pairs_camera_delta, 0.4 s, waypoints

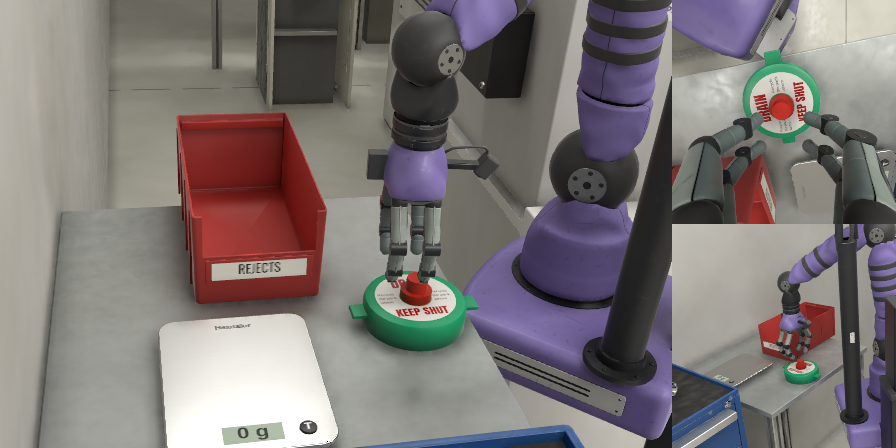R 80 39 1030, -6 87 49, 6 49 -87, 44, tips 18 -30 147, 18 30 147, -18 30 147, -18 -30 147. Camera 1481, 6 -87 -50

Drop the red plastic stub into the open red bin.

position x=-4 y=+24 z=+18 rotation rx=+0.1 ry=+0.2 rz=+0.2 grip=-15 thumb thumb_x=+0 thumb_y=+7 thumb_z=+0 index index_x=+0 index_y=-5 index_z=+0 middle middle_x=+0 middle_y=-5 middle_z=+0 ring ring_x=+0 ring_y=+5 ring_z=+0
